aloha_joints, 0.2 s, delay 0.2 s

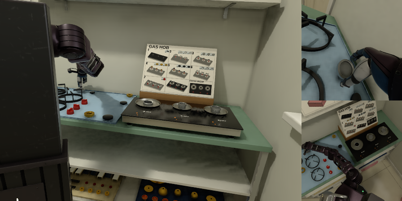R joints 60 22 -49 44 43 -52 14, 692 -208 43, 0 0 -100, 100 4 0, 71, tips 13 -2 104, 20 81 105, 5 81 105, -8 34 55, -18 33 50. Torso joints 715. Base. Camera -664 -162 417, 87 -37 -33, -37 -93 6
[1.055, 0.388, -0.861, 0.776, 0.752, -0.911, 0.237, 0.88, 0.013, -0.002, 0.104, 0.020, 0.081, 0.105, 0.005, 0.081, 0.105, -0.008, 0.034, 0.055, -0.018, 0.033, 0.050, 0.715, 0.000, 0.000, 0.000]

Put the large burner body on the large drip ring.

[1.052, 0.381, -0.861, 0.757, 0.753, -0.896, 0.229, 0.88, 0.013, -0.002, 0.104, 0.020, 0.081, 0.105, 0.005, 0.081, 0.105, -0.008, 0.034, 0.055, -0.018, 0.033, 0.050, 0.715, 0.000, 0.000, 0.000]
